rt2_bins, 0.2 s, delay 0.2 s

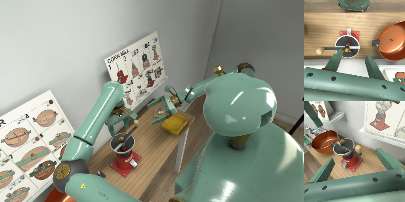R 455 -152 297, 54 70 -47, 79 -61 0, 110. L 464 50 345, 0 0 -100, 12 99 0, 59. Base. Camera 32 344 954, 49 -57 -66, -76 -65 0

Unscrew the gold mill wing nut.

0 128 128 128 128 128 128 0 131 126 121 127 128 98 128 128 128 128
